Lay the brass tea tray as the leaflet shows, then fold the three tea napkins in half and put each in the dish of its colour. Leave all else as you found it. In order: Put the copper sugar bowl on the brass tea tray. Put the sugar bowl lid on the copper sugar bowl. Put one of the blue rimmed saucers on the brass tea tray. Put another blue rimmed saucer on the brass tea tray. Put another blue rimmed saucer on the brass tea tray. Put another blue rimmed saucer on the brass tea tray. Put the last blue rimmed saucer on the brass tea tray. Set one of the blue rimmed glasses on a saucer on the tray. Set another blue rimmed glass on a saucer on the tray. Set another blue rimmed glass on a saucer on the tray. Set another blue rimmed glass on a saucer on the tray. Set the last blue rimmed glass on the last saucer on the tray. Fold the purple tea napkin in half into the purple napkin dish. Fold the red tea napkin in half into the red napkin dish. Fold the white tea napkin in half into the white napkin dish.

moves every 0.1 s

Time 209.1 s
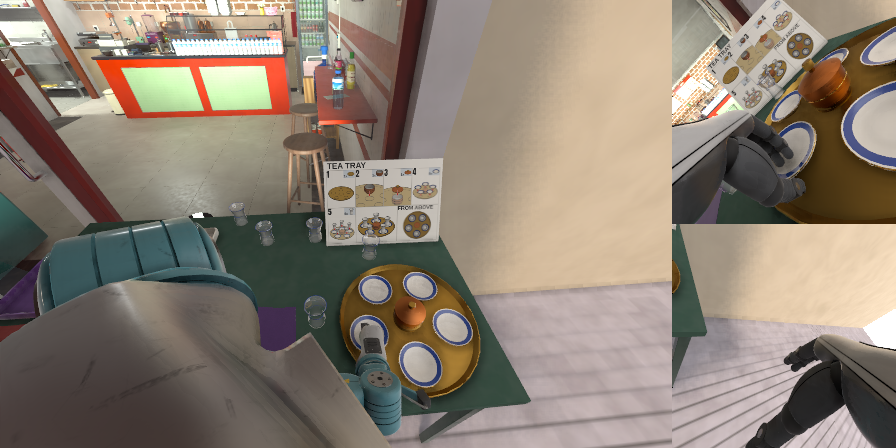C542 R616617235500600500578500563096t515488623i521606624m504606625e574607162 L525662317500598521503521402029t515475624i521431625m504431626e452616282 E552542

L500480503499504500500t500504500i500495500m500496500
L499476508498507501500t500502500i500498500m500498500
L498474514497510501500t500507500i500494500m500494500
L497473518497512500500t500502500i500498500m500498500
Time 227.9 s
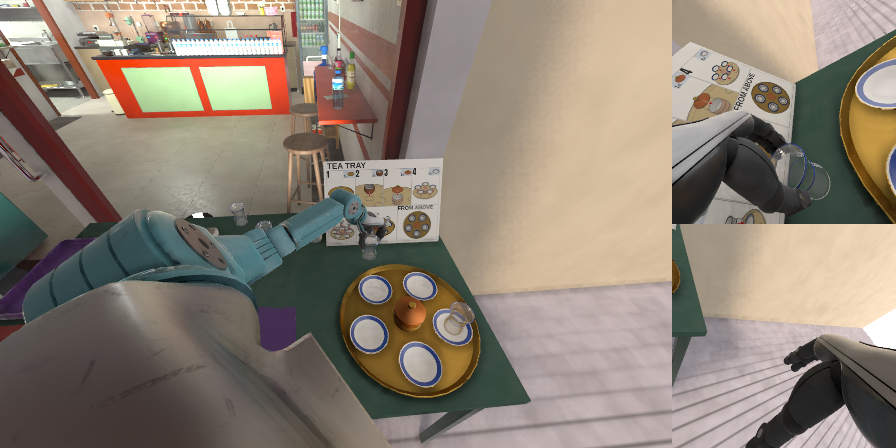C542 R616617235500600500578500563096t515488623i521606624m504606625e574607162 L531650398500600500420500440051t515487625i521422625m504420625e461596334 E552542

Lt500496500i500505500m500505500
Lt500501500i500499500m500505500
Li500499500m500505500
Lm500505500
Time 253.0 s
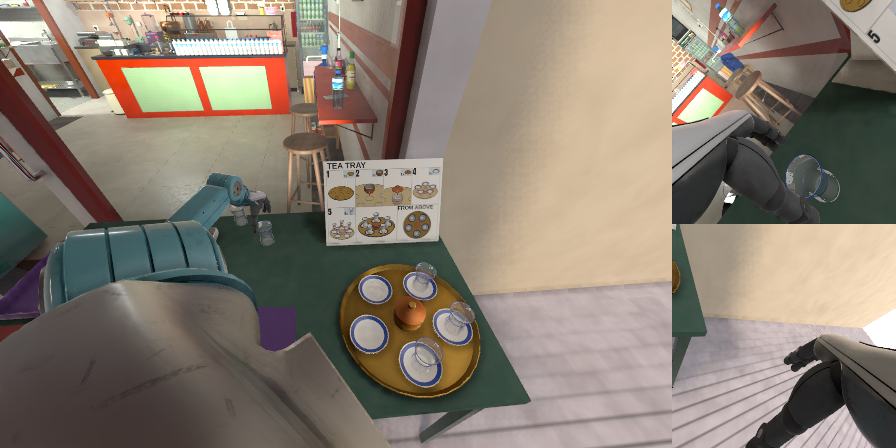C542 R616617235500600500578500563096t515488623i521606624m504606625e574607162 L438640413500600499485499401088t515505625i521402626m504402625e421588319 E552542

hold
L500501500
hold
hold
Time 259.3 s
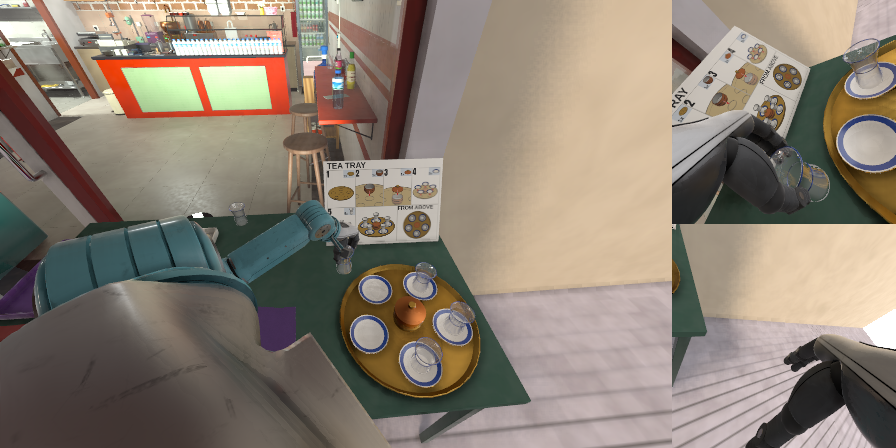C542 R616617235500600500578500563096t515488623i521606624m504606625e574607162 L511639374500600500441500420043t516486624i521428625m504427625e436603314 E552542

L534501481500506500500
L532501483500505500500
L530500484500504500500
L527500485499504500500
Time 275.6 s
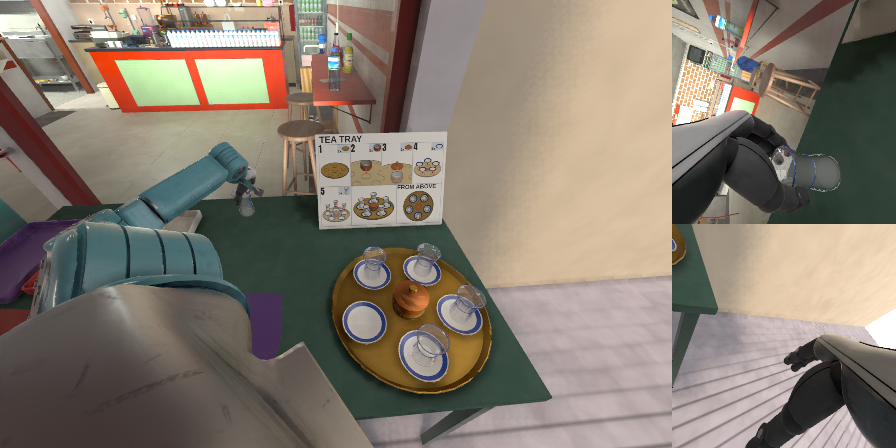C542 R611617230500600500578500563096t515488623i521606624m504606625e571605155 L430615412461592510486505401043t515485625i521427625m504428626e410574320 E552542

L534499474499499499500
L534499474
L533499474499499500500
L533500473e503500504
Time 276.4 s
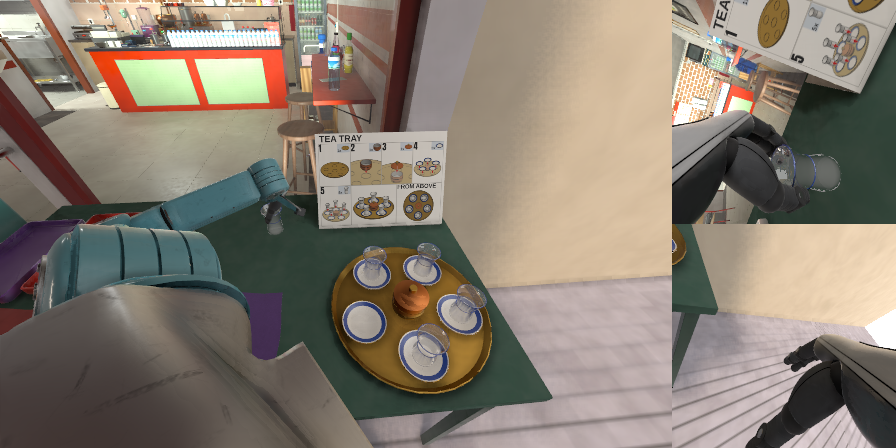C542 R611617230500600500578500563096t515488623i521606624m504606625e571605155 L458614390462592508489504401043t515485625i521427625m504428626e413576321 E552542

L532499474
L533499474499499499500
L533499473e516496518
L533499473499499499500
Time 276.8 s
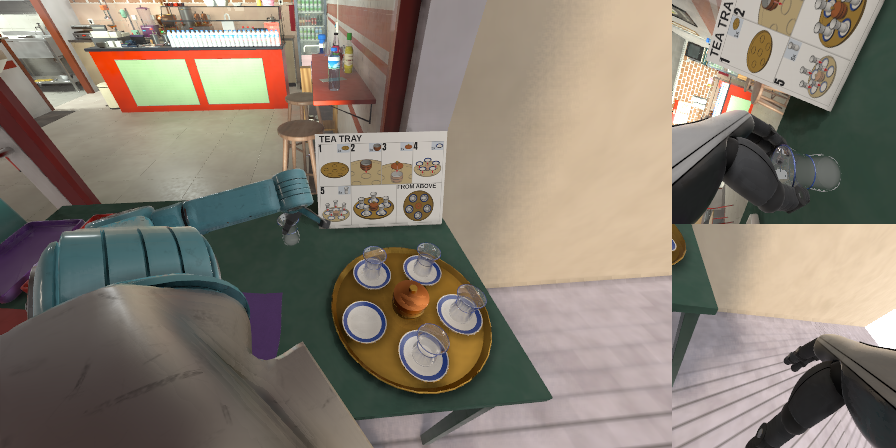C542 R611617230500600500578500563096t515488623i521606624m504606625e571605155 L472614379463593507490504401043t515485625i521427625m504428626e418575328 E552542

L530499472
L529500470
L525500472
L522500476e520498515
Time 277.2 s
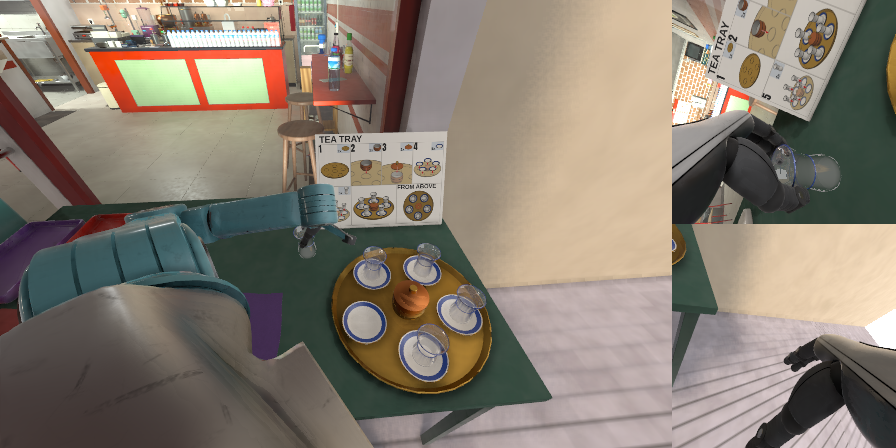C542 R611617230500600500578500563096t515488623i521606624m504606625e571605155 L484614367463593507491503400043t515485625i521427625m504428626e427579333 E552542

L520500479e517473526
L516500481499500500500e517461530
L512500483e516465525
L510501485e517472520
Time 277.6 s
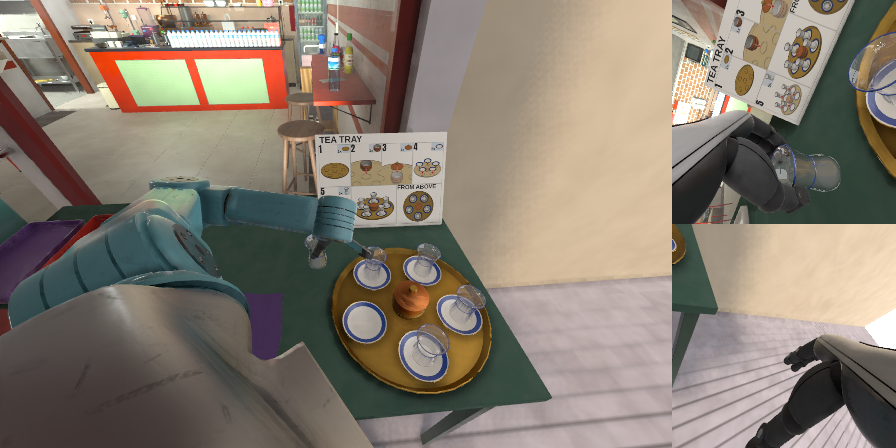C542 R611617230500600500578500563096t515488623i521606624m504606625e571605155 L491614359463593507490503401042t515485625i521427625m504428626e435568344 E552542

L510500486e519475517
L510500485e521477515
L512500484e525478514
L513501483e530479513
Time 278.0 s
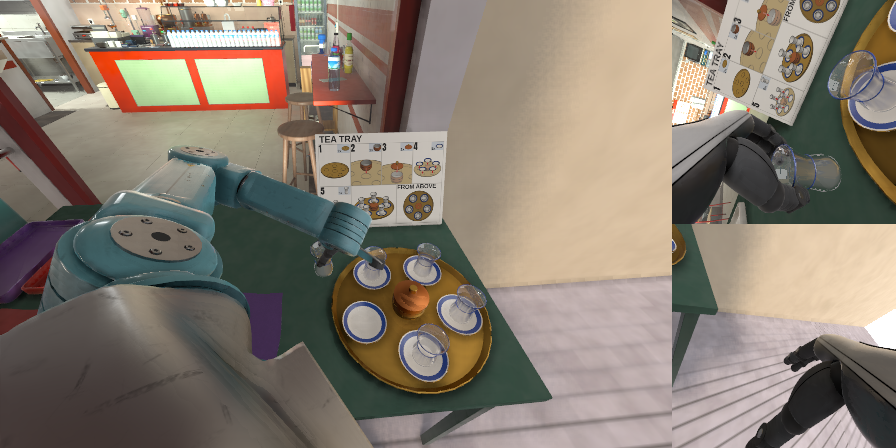C542 R611617230500600500578500563096t515488623i521606624m504606625e571605155 L496614353463593506491503400042t515485624i521427625m504428626e443558350 E552542

L514501482e533480512
L516500480e536482510
L520500475e546483508
L523501471e555484505
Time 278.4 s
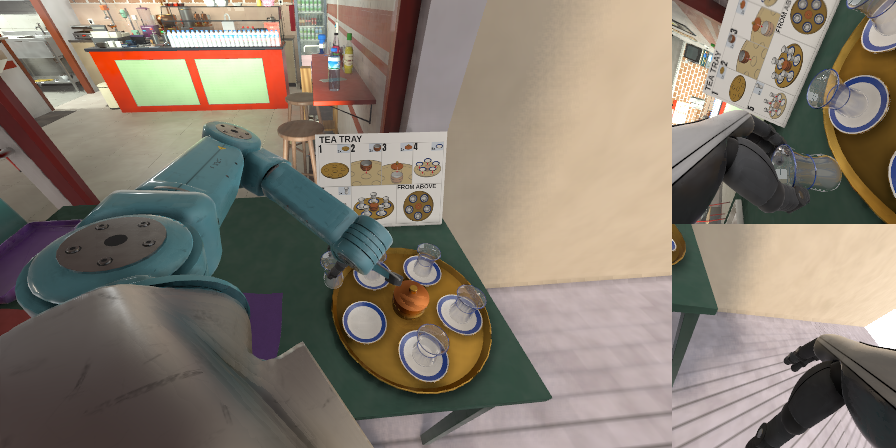C542 R611617230500600500578500563096t515488623i521606624m504606625e571605155 L503615345464593506490503400042t515485624i521427625m504428626e459551355 E552542

L524501470e556487501
L524501471e552491496
L522501473e547495493
L520502476e542494491
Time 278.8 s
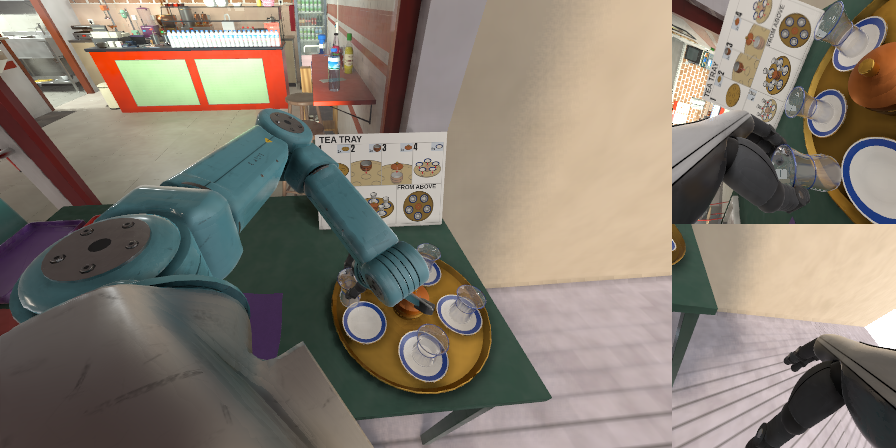C542 R611617230500600500578500563096t515488623i521606624m504606625e571605155 L512616333463593506491503400042t515485624i521427625m504428626e481547354 E552542

L518503479e537493490
L516503482e533491489
L512505485e528492490
L509507489e522493491
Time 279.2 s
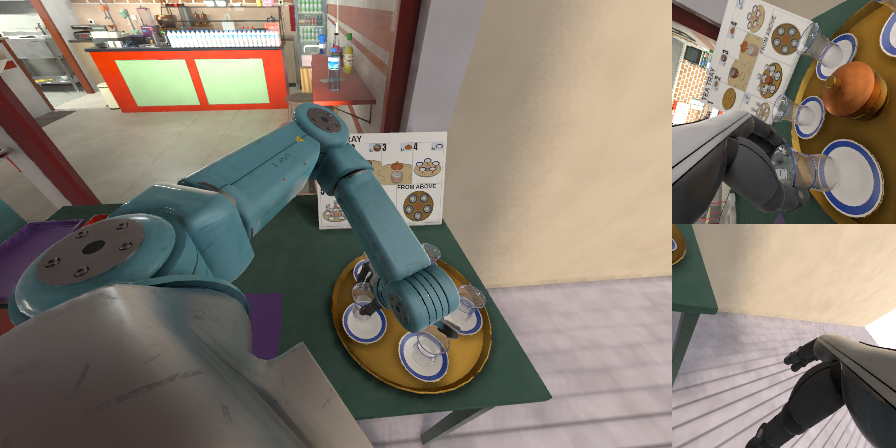C542 R611617230500600500578500563096t515488623i521606624m504606625e571605155 L519617325463593506491503400042t515485624i521427625m504428626e495544350 E552542

L506508494e515495493
L504507497e510496495
L501505499
hold
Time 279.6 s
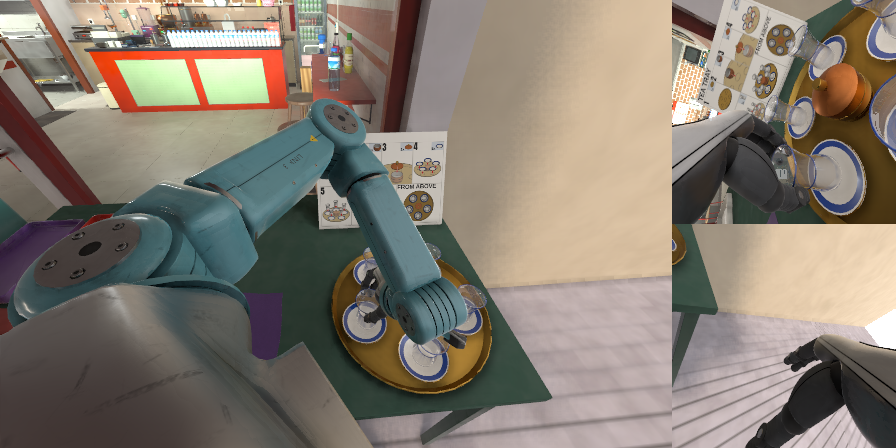C542 R611617230500600500578500563096t515488623i521606624m504606625e571605155 L521620323463593506491503400042t515485624i521427625m504428626e500542348 E552542

L500500500
hold
hold
L500502500
L499505500
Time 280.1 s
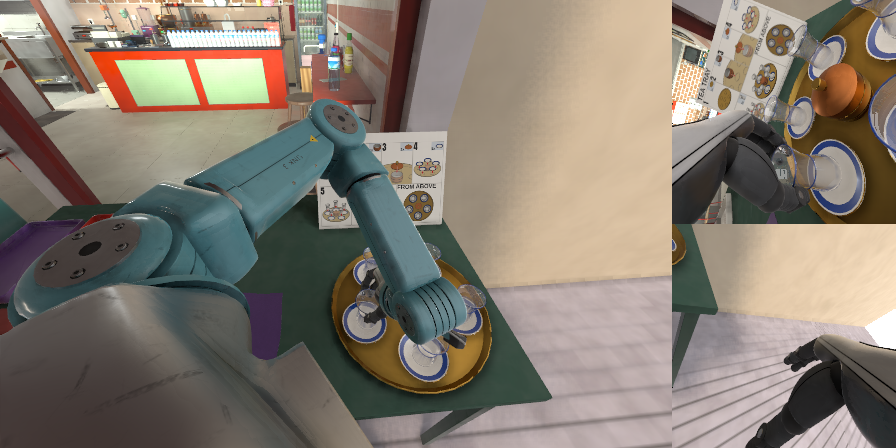C542 R611617230500600500578500563096t515488623i521606624m504606625e571605155 L521620323463593506491502400042t515485624i521427625m504428626e500542348 E552542

L499507500
L499506500
L500504500
L500503500
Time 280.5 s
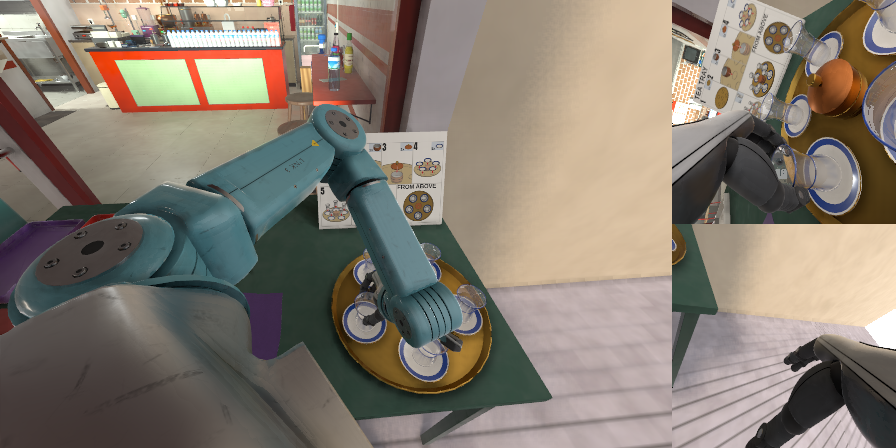C542 R611617230500600500578500563096t515488623i521606624m504606625e571605155 L520623323463593506491502400042t515485624i521427625m504428626e500544348 E552542

hold
L500501500
hold
hold
Lt501491499i499506499m501504498
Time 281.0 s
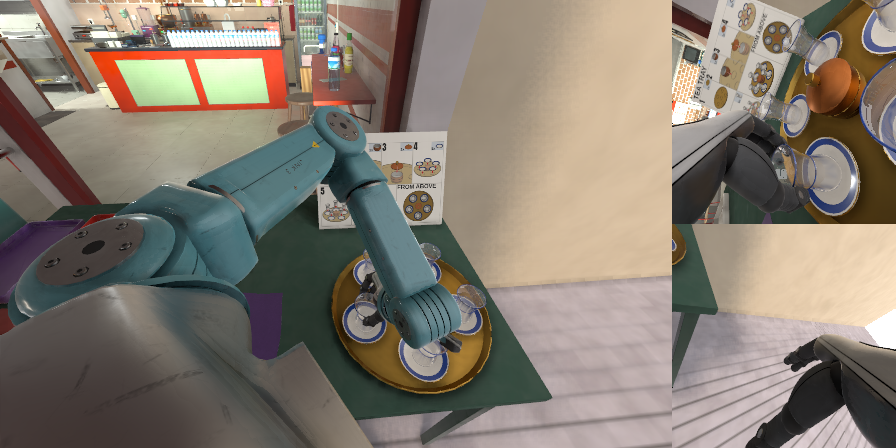C542 R611617230500600500578500563096t515488623i521606624m504606625e571605155 L520623323463593506491502400042t515485624i521427625m504428626e500545348 E552542

Lt500496500i499503500m501502500
Lt500501500i500499500m500499500
hold
Lt500501500i500498500m499498500
Lt500502500i500498500m500498500
Lt500503500i500497500m500497500
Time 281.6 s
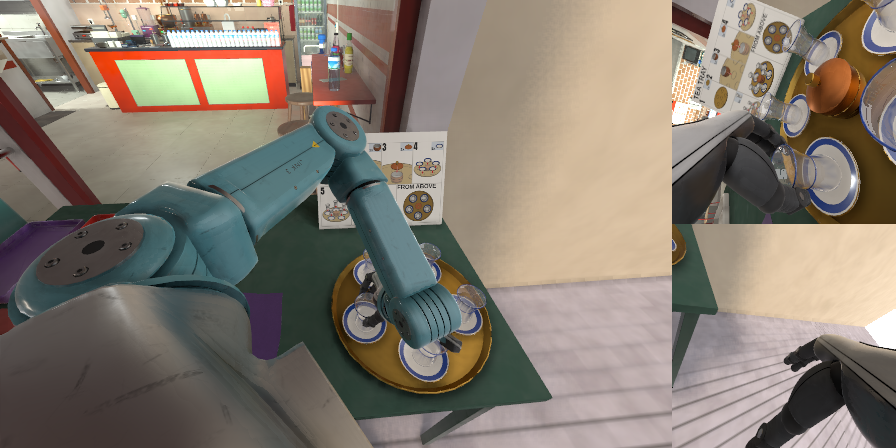C542 R611617230500600500578500563096t515488623i521606624m504606625e571605155 L520623323463593506491502400047t515487625i521425626m504426626e500544348 E552542

hold
Lt500501500i500497500m500495500
Lt500498500
Lt500497500i500498500
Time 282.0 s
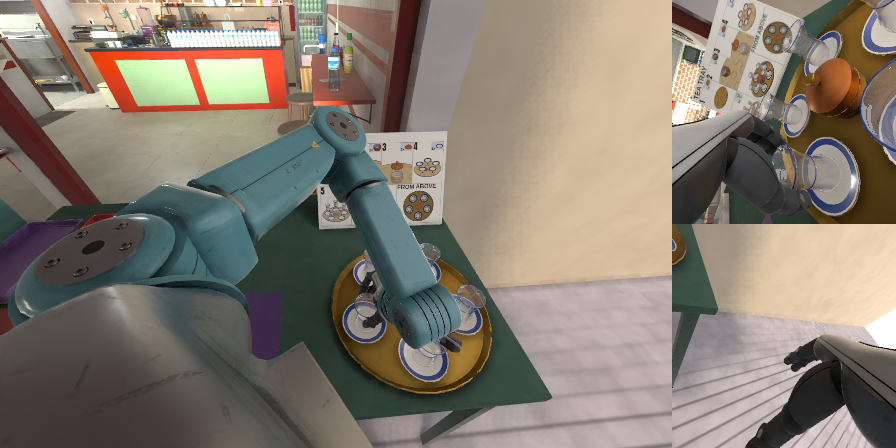C542 R611617230500600500578500563096t515488623i521606624m504606625e571605155 L520623323463593506491502400052t515489625i521422626m504421626e500544348 E552542

Lt500503500i500493500m500493500
Lt500505500i500492500m500493500
Li500494500
hold
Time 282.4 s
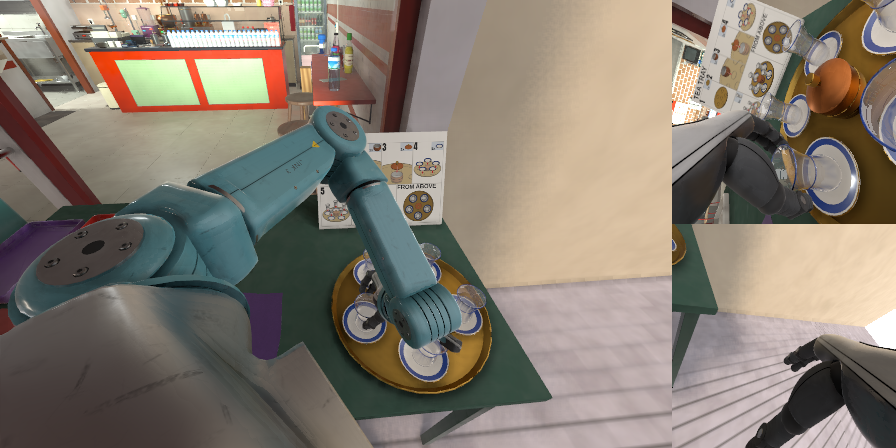C542 R611617230500600500578500563096t515488623i521606624m504606625e571605155 L520623323463593506491502400064t515493625i521414626m504414626e500544348 E552542

hold
Li500499500
Lt500506500i500494500m500494500
Lt500508500i500492500m500492500
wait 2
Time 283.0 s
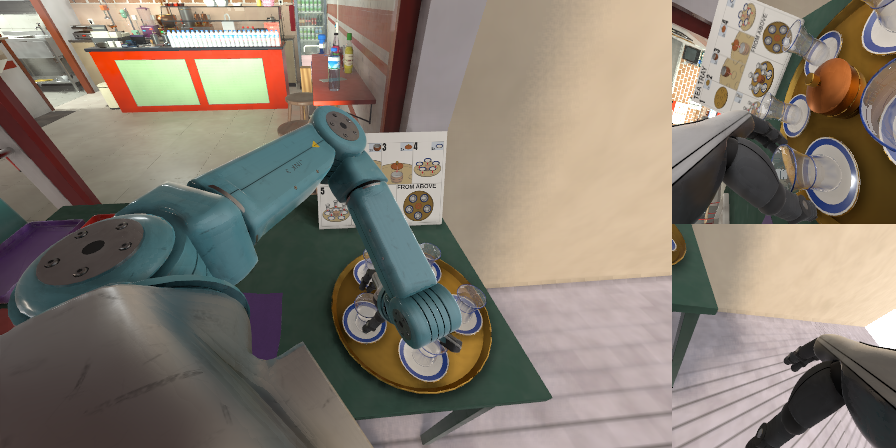C542 R611617230500600500578500563096t515488623i521606624m504606625e571605155 L520623323463593506491502400079t515500625i521406626m504406626e500544348 E552542

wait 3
R500499500 L500499500
R500494500e500494499 L500495500e493505501
R500487500e500486498 L500487500e486508502
R500479500e501479498 L500480500e482505501
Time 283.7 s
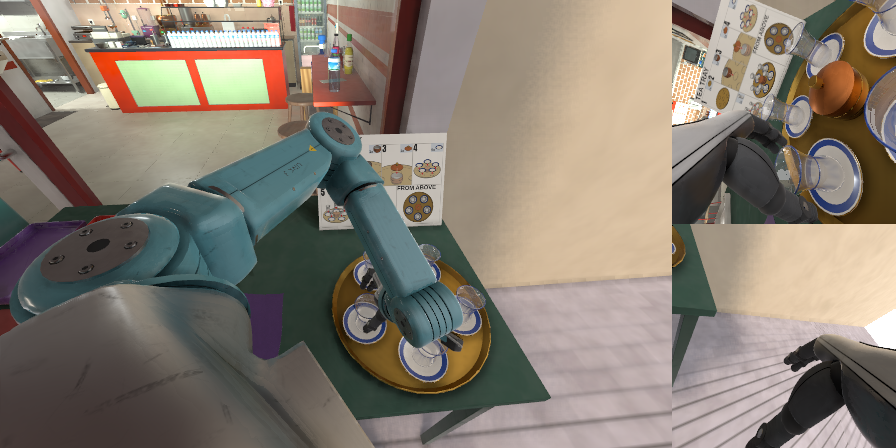C542 R611617231500600500578500563096t515488623i521606624m504606625e572605156 L521623324463593506491502400080t515501625i521406626m504406626e498548349 E552542

R499474500e503476500 L500474500e484496500
R500472500e503476500 L500473501e489486499
R500475500500500500500e501476500 L500475501e494480498
R500477500e500477499 L500477500e496478497
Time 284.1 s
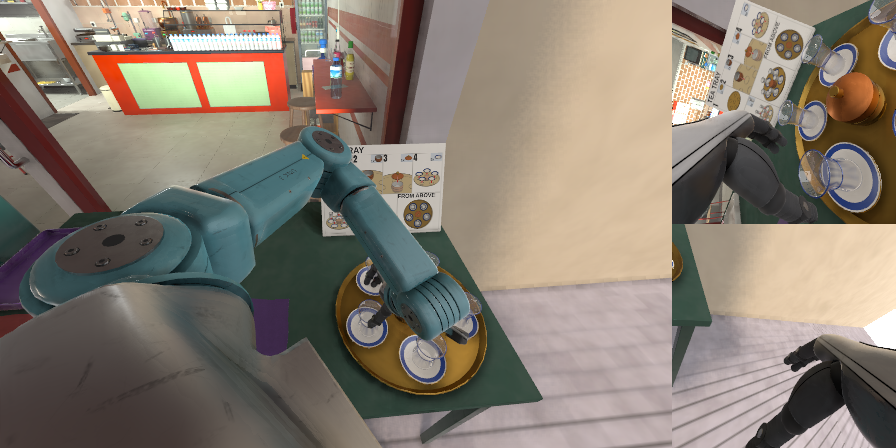C542 R614615232500600500578500563096t515488623i521606624m504606625e576604158 L523621326463593506491502400080t515501625i521406626m504406626e495553350 E552542

R500479500e499477499 L500478500e497479497
R500479500e499477499 L500479500e497480497
R500480500e499477498 L500480500e497480497
R500483500e498478497 L500483500e498482497
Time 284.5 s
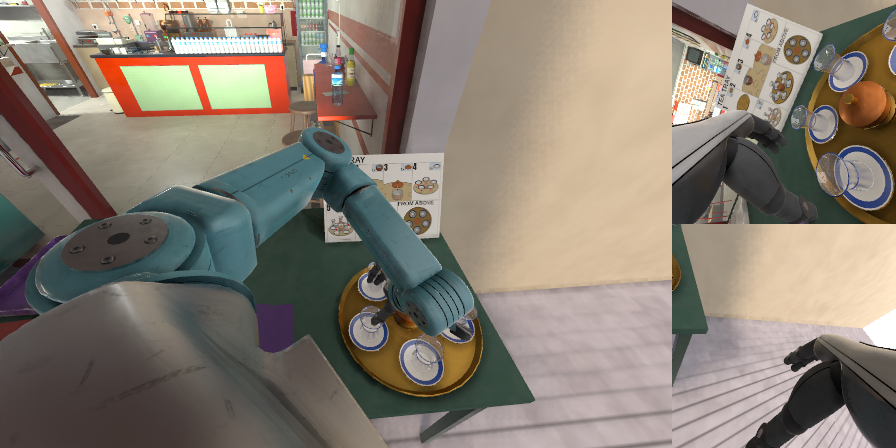C542 R615615234500600500578500563096t515488623i521606624m504606625e577604159 L525622327463593506491503400080t515501625i521406626m504406626e495553350 E552542

R500490500e496483497 L500490500e499487497
hold
hold
hold
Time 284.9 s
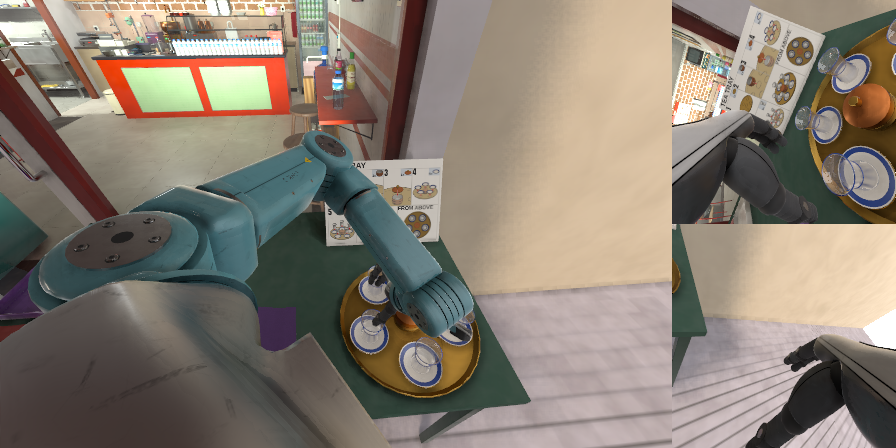C542 R616618235500600500578500563096t515488623i521606624m504606625e577604158 L526624328463593506490502400080t515501625i521406626m504406626e496555350 E552542

hold
hold
B499500501
L500500500 B496503507
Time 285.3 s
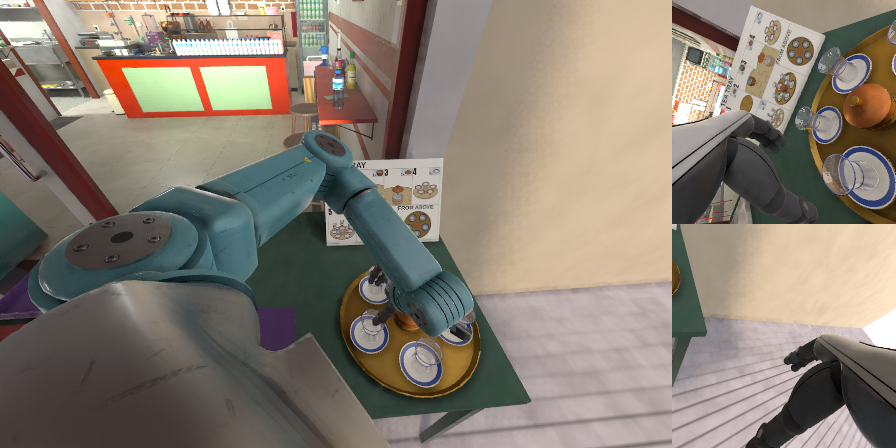C542 R616617235500600500578500563096t515488623i521606624m504606625e577604158 L526624328463593506491503400080t515501625i521406626m504406626e496554350 E552542

R500500500 B491510519
B484517532
B477523545
B471529555
